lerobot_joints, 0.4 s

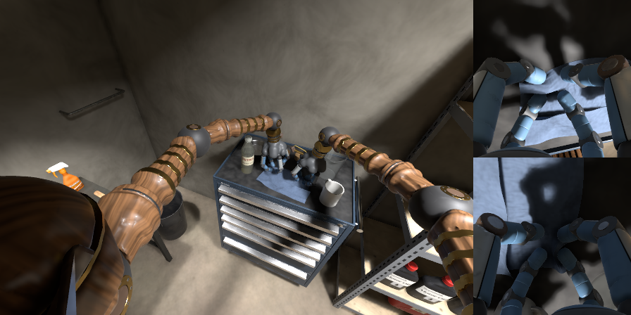R joints 10 79 -94 51 91 -73 91, 864 9 975, 2 17 -98, 63 -77 -13, 33, tips 0 -28 175, 23 0 173, 0 25 173, -24 0 173. L joints 22 80 -95 51 94 -75 159, 880 157 975, -1 -17 -98, 66 -74 12, 35, tips 0 29 175, 25 0 173, 0 -25 173, -24 0 174. Torso joints 444. Camera 118 36 1697, 69 32 -66, 42 -91 0
{"right_j1.pos": 10.2, "right_j2.pos": 79.0, "right_j3.pos": -93.7, "right_j4.pos": 50.6, "right_j5.pos": 90.8, "right_j6.pos": -72.7, "right_j7.pos": 90.6, "right_grip.pos": 17, "right_thumb_x.pos": 0.0, "right_thumb_y.pos": -28.3, "right_thumb_z.pos": 175.1, "right_index_x.pos": 23.4, "right_index_y.pos": -0.2, "right_index_z.pos": 172.9, "right_middle_x.pos": 0.3, "right_middle_y.pos": 24.7, "right_middle_z.pos": 173.1, "right_ring_x.pos": -23.7, "right_ring_y.pos": -0.1, "right_ring_z.pos": 172.9, "left_j1.pos": 22.2, "left_j2.pos": 79.8, "left_j3.pos": -95.4, "left_j4.pos": 50.9, "left_j5.pos": 94.5, "left_j6.pos": -74.9, "left_j7.pos": 158.7, "left_grip.pos": 18, "left_thumb_x.pos": 0.0, "left_thumb_y.pos": 29.0, "left_thumb_z.pos": 174.9, "left_index_x.pos": 25.5, "left_index_y.pos": 0.2, "left_index_z.pos": 173.1, "left_middle_x.pos": -0.4, "left_middle_y.pos": -25.2, "left_middle_z.pos": 172.8, "left_ring_x.pos": -24.5, "left_ring_y.pos": 0.1, "left_ring_z.pos": 173.5, "t1.pos": 443.8}

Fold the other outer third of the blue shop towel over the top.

{"right_j1.pos": 11.2, "right_j2.pos": 78.8, "right_j3.pos": -93.8, "right_j4.pos": 52.0, "right_j5.pos": 90.5, "right_j6.pos": -72.5, "right_j7.pos": 91.2, "right_grip.pos": 14, "right_thumb_x.pos": 0.0, "right_thumb_y.pos": -27.5, "right_thumb_z.pos": 176.9, "right_index_x.pos": 24.1, "right_index_y.pos": -0.2, "right_index_z.pos": 176.0, "right_middle_x.pos": 0.3, "right_middle_y.pos": 25.5, "right_middle_z.pos": 176.0, "right_ring_x.pos": -24.8, "right_ring_y.pos": -0.1, "right_ring_z.pos": 175.8, "left_j1.pos": 22.9, "left_j2.pos": 80.3, "left_j3.pos": -96.9, "left_j4.pos": 51.7, "left_j5.pos": 95.8, "left_j6.pos": -74.1, "left_j7.pos": 158.7, "left_grip.pos": 11, "left_thumb_x.pos": 0.0, "left_thumb_y.pos": 23.0, "left_thumb_z.pos": 173.5, "left_index_x.pos": 18.2, "left_index_y.pos": 0.0, "left_index_z.pos": 171.8, "left_middle_x.pos": -0.5, "left_middle_y.pos": -19.2, "left_middle_z.pos": 171.6, "left_ring_x.pos": -18.0, "left_ring_y.pos": 0.1, "left_ring_z.pos": 171.4, "t1.pos": 444.4}
